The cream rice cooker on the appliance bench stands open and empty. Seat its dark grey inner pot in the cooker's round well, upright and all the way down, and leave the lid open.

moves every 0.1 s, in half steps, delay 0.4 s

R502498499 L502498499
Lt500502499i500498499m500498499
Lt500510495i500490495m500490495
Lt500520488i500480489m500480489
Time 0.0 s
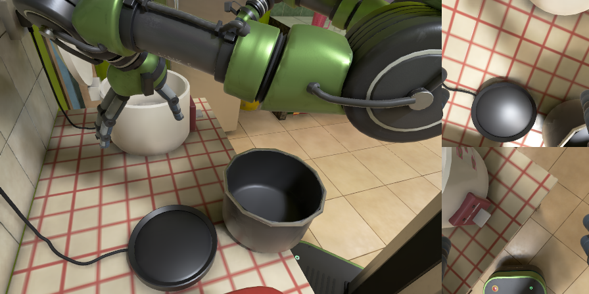C540 R513571449460592507546513588126t500425646i512574647m488574647e613526409 L471571349491598517583498556126t500575645i512426647m488426647e545521306

Lt500524483i500475484m500475484
Lt500519486i500480486m500480486
Lt500511491
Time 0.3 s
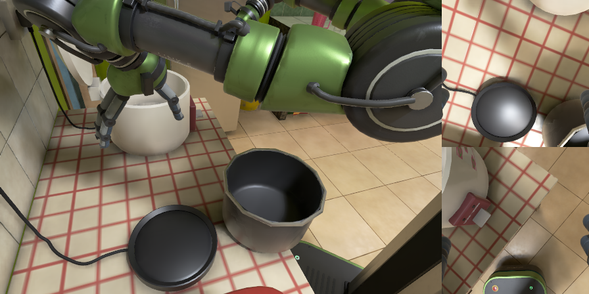C540 R513571449461592507546513588126t500425646i512574647m488574647e613526409 L471571349491598517583498556126t500576645i512425646m488425646e545520306

hold
hold
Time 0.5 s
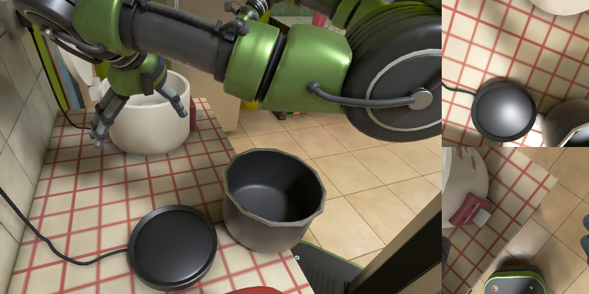C540 R513571449461592507546513588126t500425646i512574647m488574647e613526409 L471571349491598517583498556126t500588638i512413640m488413640e545520306

L506500498t500499500i500501500m500501500
L520500497503496505500t500490507i500510506m500510506
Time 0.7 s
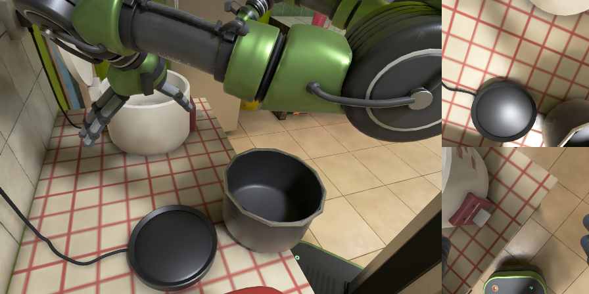C540 R513571449461592507546513588126t500425646i512574647m488574647e613526409 L471571349491598517583498556126t500600629i512401631m488401631e545520306

L542500493509490510500t500487509i500513508m500513508
L574500489513484517500t500487509i500513508m500513508
L603498483518482522500t500489508i500511508m500511508
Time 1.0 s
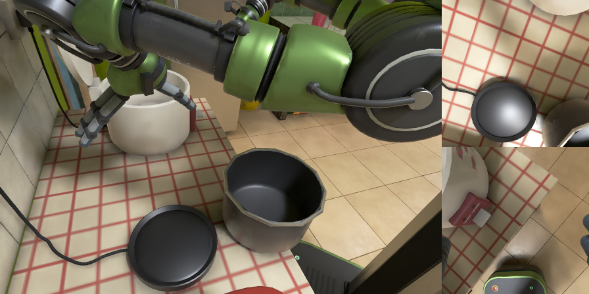C540 R513571449461592507546513588126t500425646i512574647m488574647e613526409 L471571349491598517583498556126t500603627i512398629m488398629e545520306

L623498482521480523500t500488508i500513508m500513508
L636498481521478525500t500488508i500512508m500512508
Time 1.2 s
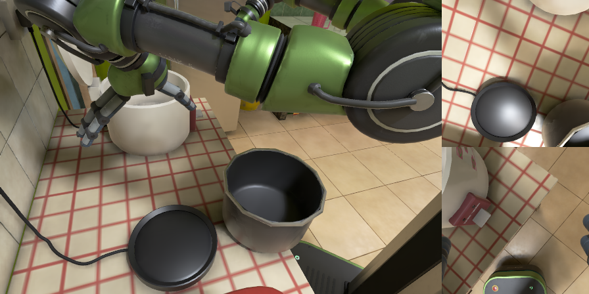C540 R513571449461592507546513588126t500425646i512574647m488574647e613526409 L471571349490598517582499557126t500600629i512401631m488401631e546521306

L637500480521476525500t500498501i500502501m500502501
L639500480522476527500t500492503i500506503m500506503
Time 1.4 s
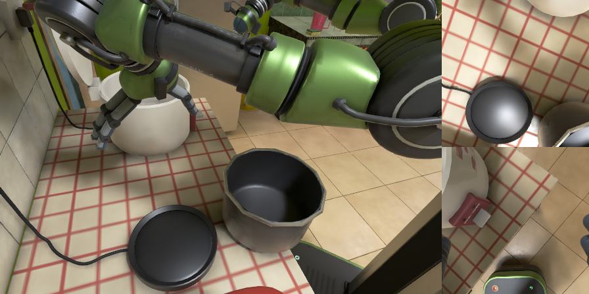C540 R513571449461592507546513588126t500425646i512574647m488574647e613526409 L476571348485597520580500560126t500591635i512409636m488409636e554524304

L640500481524476527500t500495502i500504502m500504502
L640500481522478527500t500496502
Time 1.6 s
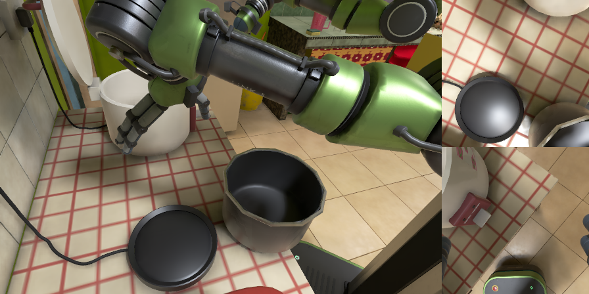C540 R513571449461592507546513588126t500425646i512574647m488574647e613526409 L486571347477594524576502565126t500585640i512415640m488415640e569528300

L638500482521478525500t500498501i500504502m500504502
L636500481521478525500t500492503i500504501m500504501
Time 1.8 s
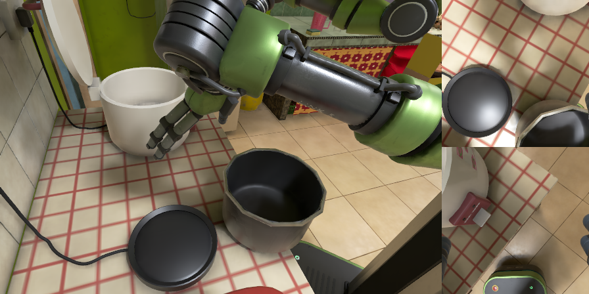C540 R513570449460592507546513588126t500425646i512574647m488574647e613526409 L497571345468591528571503570126t500579643i512421644m488421644e586530295

L623500482524476527500t500482506i500511504m500511504
L607502484522476527500t500501500i500501500m500501500
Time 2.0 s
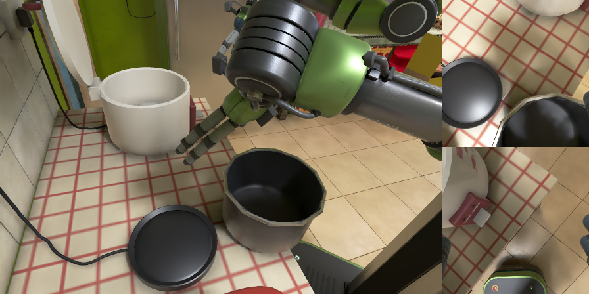C540 R513570449460592507546513588126t500425646i512574647m488574647e613526409 L509571344459586531566504575126t500576644i512423645m488423645e604527290

L583502484518480522500t500506498
L559502487513484517500
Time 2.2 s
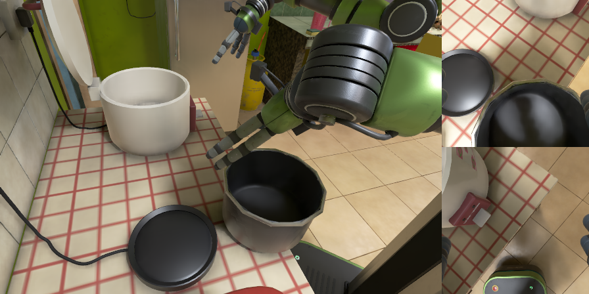C540 R513571449460592507546513588126t500425646i512574647m488574647e613526409 L520571342451580534560504580126t500575645i512425646m488425646e620522285

L532502489509490510500
Li500499500m500499500
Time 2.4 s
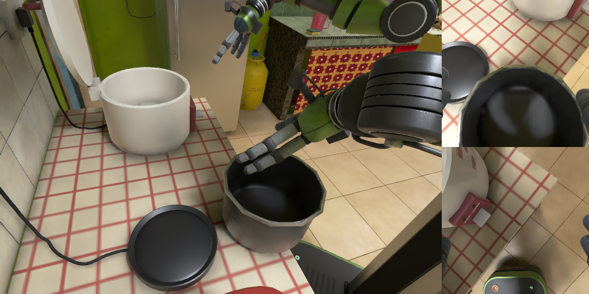C540 R513570449460592507546513588126t500425646i512574647m488574647e613526409 L531571341443574535555502584122t500568647i512429647m488429647e634513278

hold
hold
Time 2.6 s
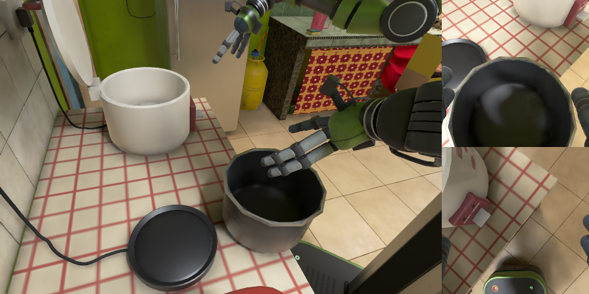C540 R513570449460592507546513588126t500425646i512574647m488574647e613526409 L539571340435567535549501587123t500570647i512429647m488429647e639506267

hold
hold
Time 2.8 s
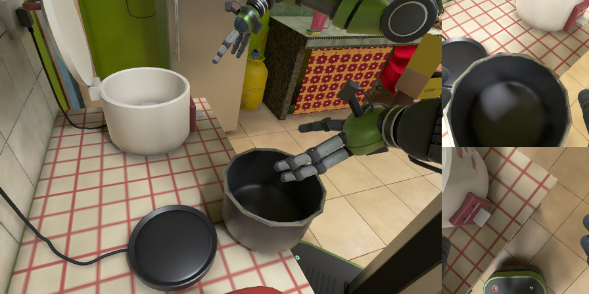C540 R513570449460592507546513588126t500425646i512574647m488574647e613526409 L543571339432564535546500589126t500574646i512428646m488428646e638502257

hold
hold
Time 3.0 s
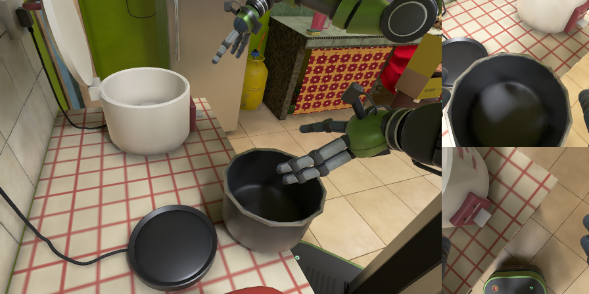C540 R513570448461592507546513588126t500425646i512574647m488574647e613526409 L543571338431563535545500589126t500574646i512427646m488427646e637502255

L501498498
hold
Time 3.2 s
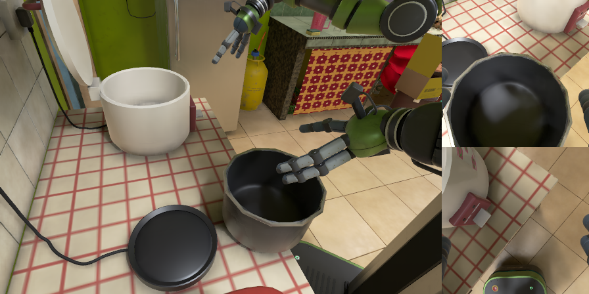C540 R513571449461592507546513588126t500425646i512574647m488574647e613526409 L543571339431563535545500589126t500574646i512427647m488427647e637502255

hold
hold
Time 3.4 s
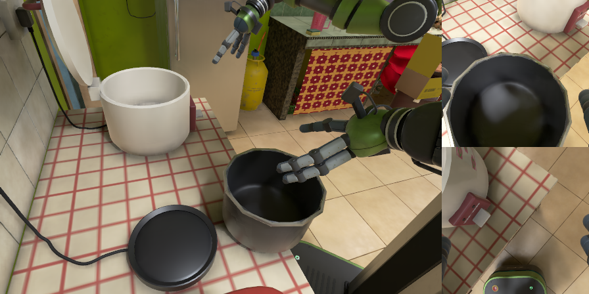C540 R513571449460592507546513588126t500425646i512574647m488574647e613526409 L543571339431563535545500589126t500574646i512427647m488427647e637502255

L494514502
L486532504
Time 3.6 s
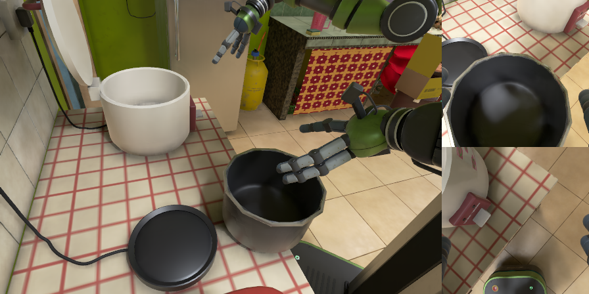C540 R513570449460592507546513588126t500425646i512574647m488574647e613526409 L543571339431563535545500589126t500574646i512427647m488427647e637502255

L477560508
L474580511
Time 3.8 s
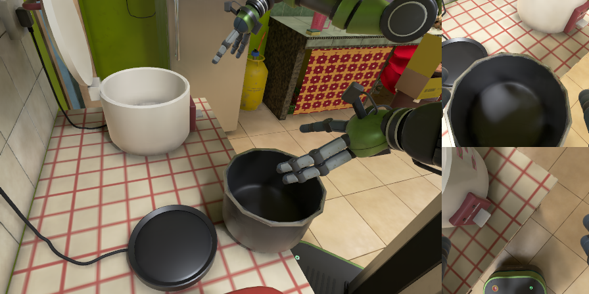C540 R513571449461592507546513588126t500425646i512574647m488574647e613526409 L543571338431563535545500589126t500574646i512427647m488427647e637502255

L474596511
L479604508
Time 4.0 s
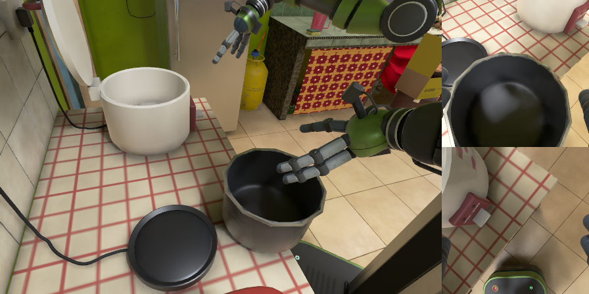C540 R513570449460592507546513588126t500425646i512574647m488574647e613526409 L543571339431563535545500589126t500574646i512427647m488427647e637502256

L488600503
L496588501
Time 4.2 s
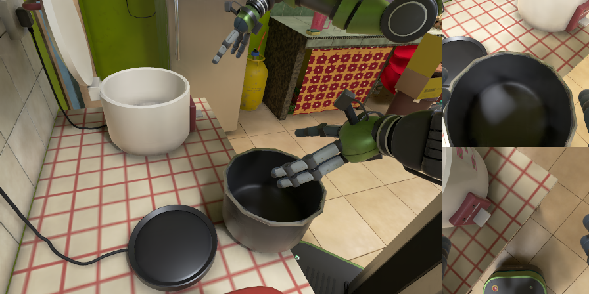C540 R513570449460592507546513588126t500425646i512574647m488574647e613526409 L541575339431563535545500589126t500574646i512427647m488427647e637504259

L500568500
L502548499t500504498i500496498m500496498
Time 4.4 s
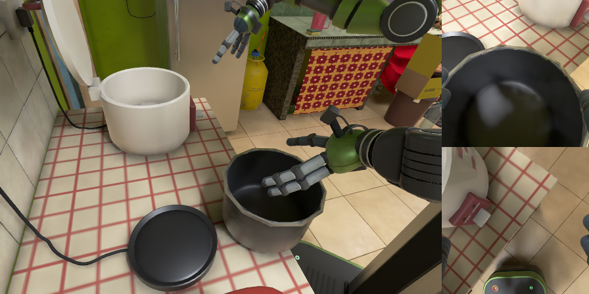C540 R513570449460592507546513588126t500425646i512574647m488574647e613526409 L539583340431563535545500589126t500574646i512427647m488427647e634508263

L501528498t500513493i500487493m500487493
L502514499t500521487i500479487m500479487
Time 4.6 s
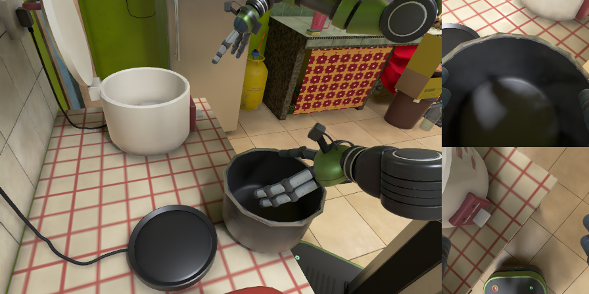C540 R513571449461592507546513588126t500425646i512574647m488574647e613526409 L537593341431563535545500589126t500574646i512427647m488427647e630512267

Lt500525483i500474484m500474484
hold
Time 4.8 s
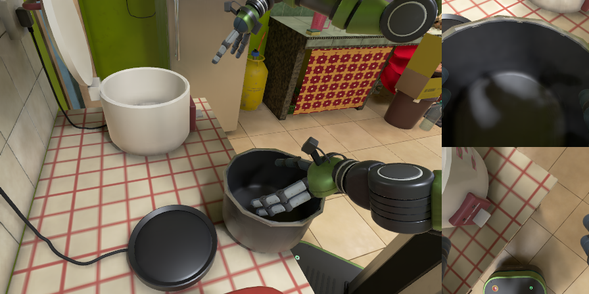C540 R513571449461592507546513588126t500425646i512574647m488574647e613526409 L537599341431563535545500589126t500574646i512427647m488427647e628514269

Lt500519486i500482488m500482488
Lt500522482i500480484m500479484
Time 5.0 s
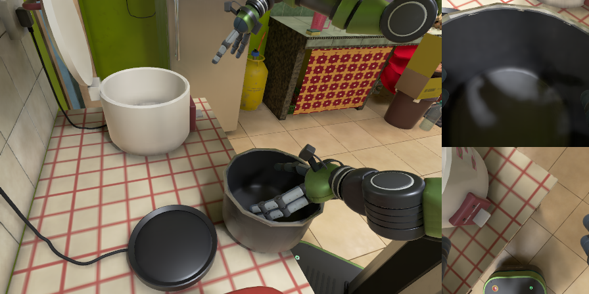C540 R513571449461592507546513588126t500425646i512574647m488574647e613526409 L537602341431563535545500589126t500578644i512423645m488423645e626515270

Lt500525479i500477481m500477481
Lt500528475i500475478m500474478
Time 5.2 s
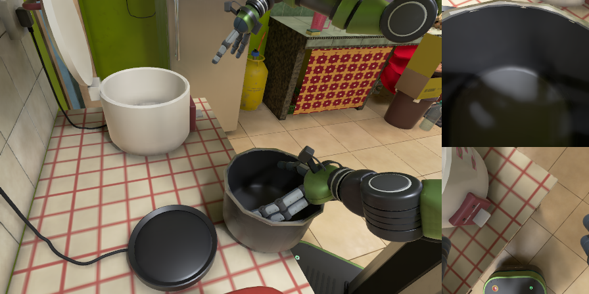C540 R513571449461592507546513588126t500425646i512574647m488574647e613526409 L537603341431563535545500589126t500587638i512413639m488414639e626515270

Lt500530472i500472476m500472475
Lt500533468i500470472m500469472
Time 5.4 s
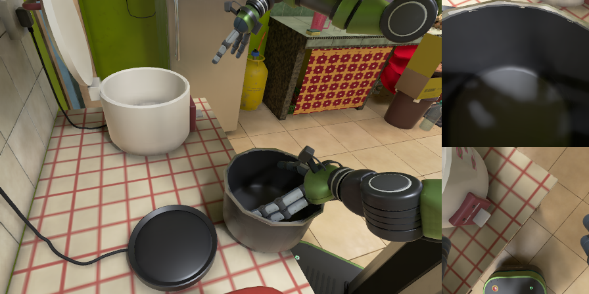C540 R513571449460592507546513588126t500425646i512574647m488574647e613526409 L537603341431563535545499589126t500586639i512413640m488413640e626515270

Lt500535464i500468468m500467468
L499498498t500536462i500466465m500466465
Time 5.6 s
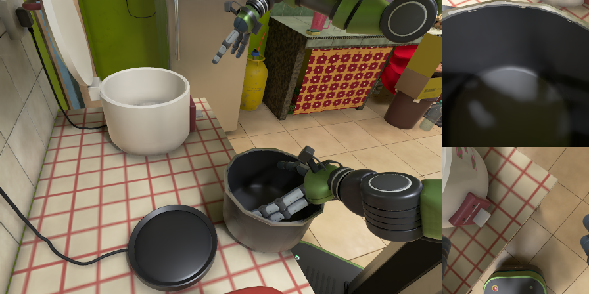C540 R513571449460592507546513588126t500425646i512574647m488574647e613526409 L537603341431563535545499589126t500586639i512413640m488413640e626515270

L499488496i500465463m500464461
L499474496i500464460m500462458
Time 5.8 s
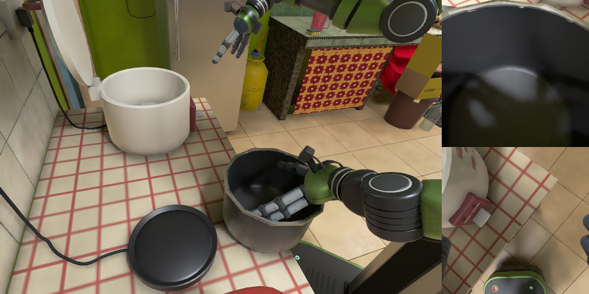C540 R513571449460592507546513588126t500425646i512574647m488574647e613526409 L537603341431563536545499589126t500586641i512413641m488413641e626515270

L501456498t500537462i500464460
L502438499
L502420499m500465460
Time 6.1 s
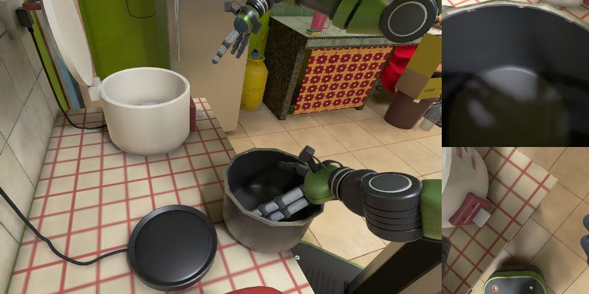C540 R513571449460592507546513588126t500425646i512574647m488574647e613526409 L537603341431563536545499589126t500585641i512412641m488413640e626515270

L502408499t500541460i500468464
L502406499t500542459i500469464
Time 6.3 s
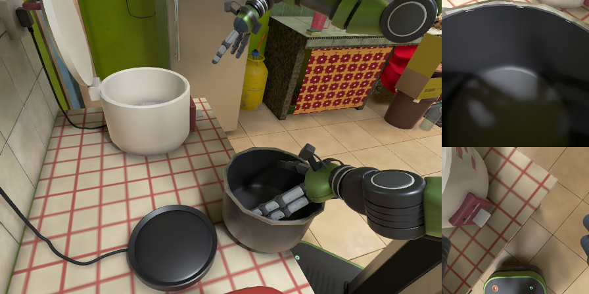C540 R513571449461592507546513588126t500425646i512574647m488574647e613526409 L537601341431563535545500589126t500584641i512411640m488411640e627515270

L502414499t500543458i500470466m500468463
L502432499t500544457i500472467m500469464
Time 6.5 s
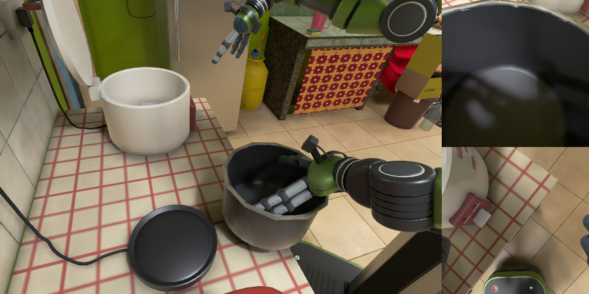C540 R513571449461592507546513588126t500425646i512574647m488574647e613526409 L537595341431563535545500589126t500581643i512408638m488408637e629514268

L499450498501500502500t500544455i500472467
Li500473468m500470465
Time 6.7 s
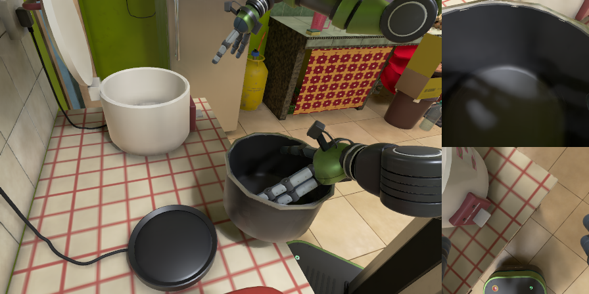C540 R513571449461592507546513588126t500425646i512574647m488574647e613526409 L537587341431563535545500589126t500580643i512407637m488407637e631511266

Li500473469m500470465
L502496499t500543456i500472469m500469465
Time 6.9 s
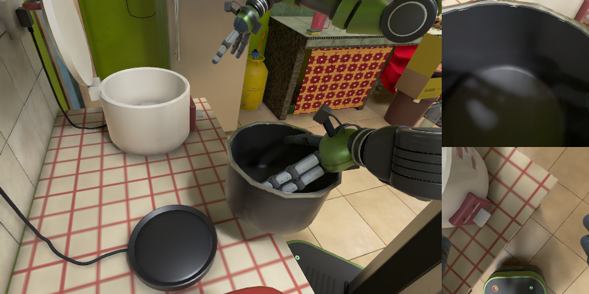C540 R513571449461592507546513588126t500425646i512574647m488574647e613526409 L537580341431563535545500589126t500580643i512407637m488407637e634509265

Li500472468m500468464
Li500472469m500468465
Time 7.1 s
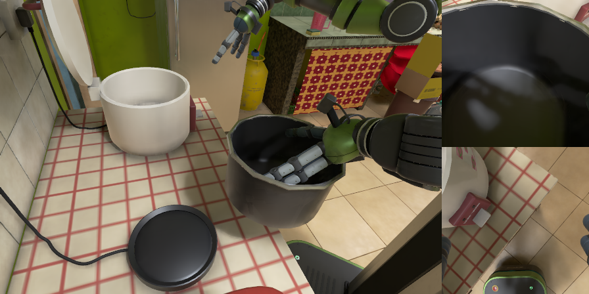C540 R513571449461592507546513588126t500425646i512574647m488574647e613526409 L537576341431563535545500589126t500581643i512408638m488408637e635508264

Li500473469m500469465
Li500473470m500469465
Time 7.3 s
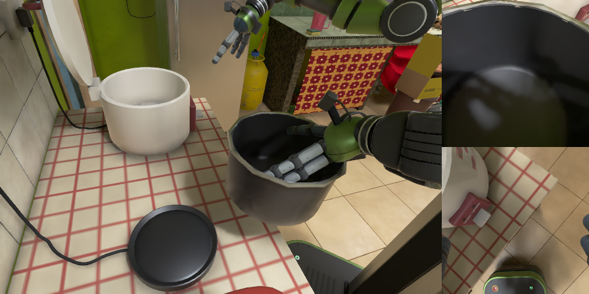C540 R513571449461592507546513588126t500425646i512574647m488574647e613526409 L537576341431563535545500589126t500583642i512410639m488410639e636507264

Li500474471m500469466
Li500475472m500469466
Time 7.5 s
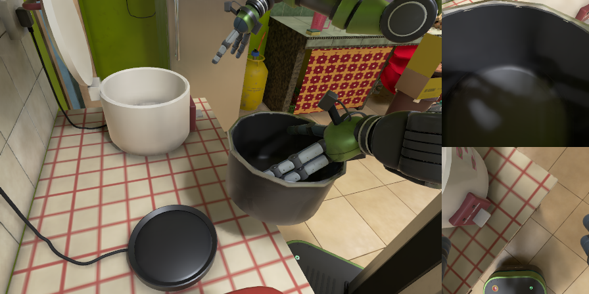C540 R513571449461592507546513588126t500425646i512574647m488574647e613526409 L537576341431563535545500589126t500583641i512410639m488410639e636507264

Li500476473m500470466
Li500477474m500470467
L502492499i500478475m500470467
L502478499i500478475m500470468
L499458502i500477475m500471469
L492434508500498500500i500476474m500471469
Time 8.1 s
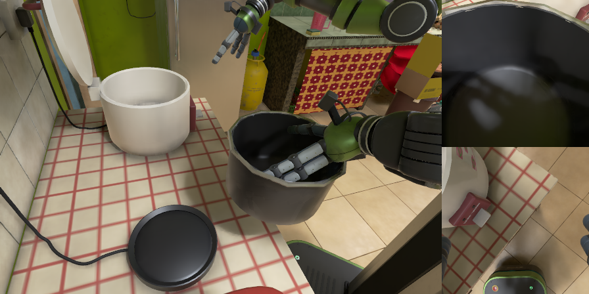C540 R513571449461592507546513588126t500425646i512574647m488574647e613526409 L537576341431563535545500589126t500584641i512412640m488412640e636507264

L480416518i500476474m500471470
L462408535i500475474m500470468
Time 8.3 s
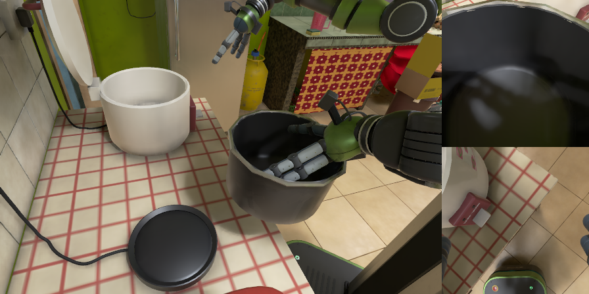C540 R513571449461592507546513588126t500425646i512574647m488574647e613526409 L537575341431563535545500589126t500585640i512413641m488413641e636507264

L442412553500498500500i500475473m500470468
L423430570i500475474m500471469
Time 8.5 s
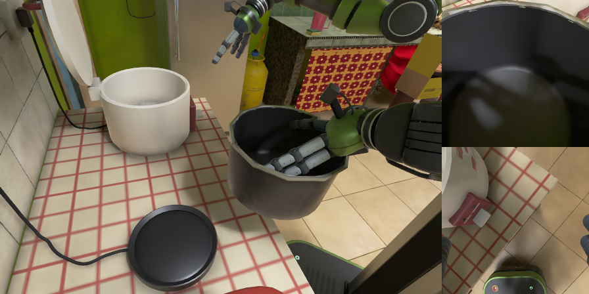C540 R513571449461592507546513588126t500425646i512574647m488574647e613526409 L536572341431563535545500589126t500587639i512414642m488414642e636507263

L411450579500496500500i500475473m500471469
L405472585i500475474m500472470
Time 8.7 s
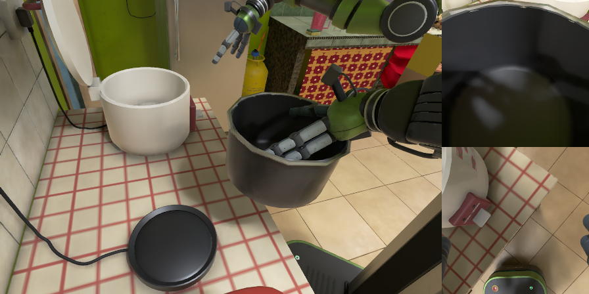C540 R513570449460592507546513588126t500425646i512574647m488574647e613526409 L535564343430563535544500590126t500587639i512415642m488415642e635507262

L403484588i500475473m500472470
L404492590501498502500i500475473m500472470
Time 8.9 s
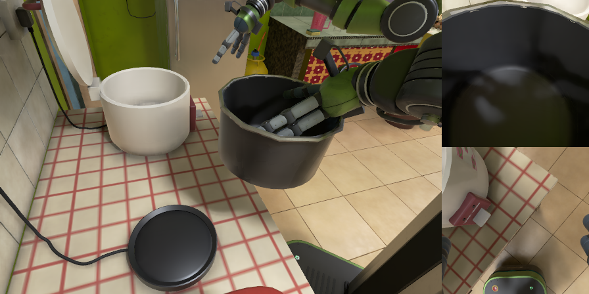C540 R513570449460592507546513588126t500425646i512574647m488574647e613526409 L529557348430563534544500590126t500587639i512415642m488415642e631510262

L406494589501498502500i500474473m500472470
L405496587i500474473m500471470
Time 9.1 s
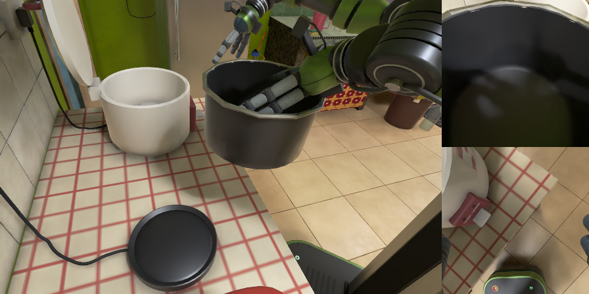C540 R513570449461592507546513588126t500425646i512574647m488574647e613526409 L521553355430563533543500590126t500588639i512415643m488415642e623516265

L403496588500498500500i500474473m500471470
L403496588i500474473m500471470
